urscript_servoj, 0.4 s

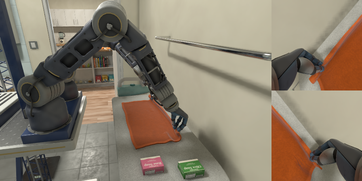R joints 23 46 23 108 70 -11 -85, 746 -164 927, -9 -1 -100, 100 3 -10, 0, tips 13 32 105, 19 37 104, 3 42 107, -11 38 102. L joints 48 61 57 110 -109 37 77, 737 184 924, -10 0 -100, -99 -3 10, 0, tips 12 -29 106, 17 -43 106, 4 -41 106, -11 -38 102. Torso joints 612. Camera 449 -755 1355, 16 92 -36, 98 -18 -1
servoj([0.4032, 0.8032, 0.4061, 1.8893, 1.2211, -0.1866, -1.4915]) # right
rq_move(255) # right
set_thumb([0.013, 0.032, 0.105]) # right
set_index([0.019, 0.037, 0.104]) # right
set_middle([0.003, 0.042, 0.107]) # right
set_ring([-0.011, 0.038, 0.102]) # right
servoj([0.8365, 1.0694, 0.9936, 1.9194, -1.9008, 0.6437, 1.3444]) # left
rq_move(254) # left
set_thumb([0.012, -0.029, 0.106]) # left
set_index([0.017, -0.043, 0.106]) # left
set_middle([0.004, -0.041, 0.106]) # left
set_ring([-0.011, -0.038, 0.102]) # left
set_torso([0.612])

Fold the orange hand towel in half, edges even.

servoj([0.4065, 0.7802, 0.4060, 1.9122, 1.2231, -0.1821, -1.4869]) # right
set_thumb([0.014, 0.046, 0.100]) # right
set_index([0.017, 0.031, 0.101]) # right
set_middle([0.004, 0.035, 0.103]) # right
servoj([0.8487, 1.0492, 1.0016, 1.9339, -1.8644, 0.6365, 1.3258]) # left
rq_move(255) # left
set_thumb([0.014, -0.047, 0.099]) # left
set_index([0.016, -0.032, 0.102]) # left
set_middle([0.004, -0.036, 0.104]) # left
